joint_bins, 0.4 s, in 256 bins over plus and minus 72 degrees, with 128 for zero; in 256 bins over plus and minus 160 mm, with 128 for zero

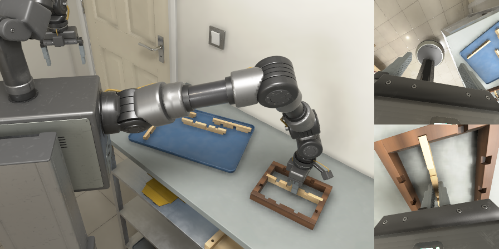R joints 32 116 -104 87 -21 24 27, 32 -780 29, 0 -1 -100, -74 67 -1, 11. L joints 144 -6 -122 93 -47 51 -165, 457 -20 340, 0 0 -100, 0 -100 0, 110. Torso joints 783. Base. Camera -700 -297 938, 77 -11 -62, -13 -99 1

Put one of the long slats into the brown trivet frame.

128 129 129 129 127 127 129 73 128 128 128 128 128 128 128 255 128 128 128 128
